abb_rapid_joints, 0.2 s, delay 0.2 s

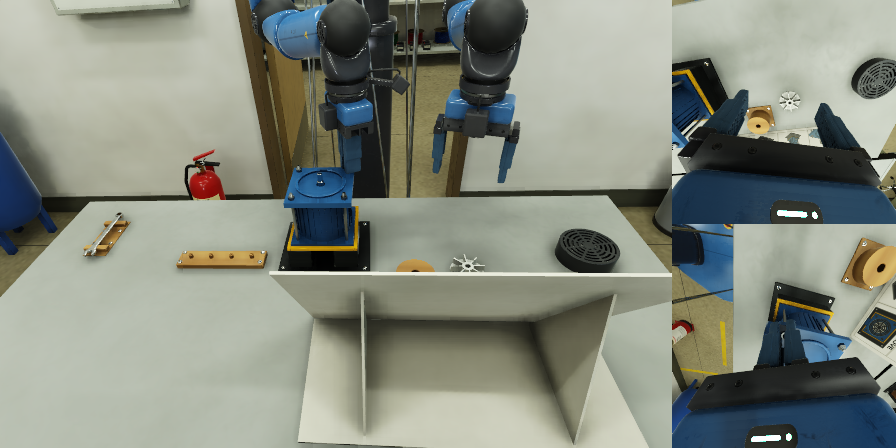R joints -29 5 98 0 -104 95, 422 -29 163, 0 0 -100, 92 40 0, 9. L joints -7 5 101 0 -105 -13, 460 171 169, 0 0 -100, 34 94 0, 94. Torso joints 840. Camera 1042 -4 525, -78 -7 -63, -5 100 -6
T_ROB_R: MoveAbsJ [-28.6,5.4,98.5,0.0,-103.6,95.0], vmax, fine, tool0;
T_ROB_R: g_MoveTo 9.3;
T_ROB_L: MoveAbsJ [-6.7,4.6,100.5,0.1,-105.1,-13.0], vmax, fine, tool0;
T_ROB_L: g_MoveTo 94.0;
Set_torso [840.2];

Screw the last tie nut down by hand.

T_ROB_R: MoveAbsJ [-28.8,5.9,97.7,-0.2,-103.5,117.9], vmax, fine, tool0;
T_ROB_R: g_MoveTo 7.9;
T_ROB_L: MoveAbsJ [-6.6,4.5,100.5,0.1,-105.1,-13.1], vmax, fine, tool0;
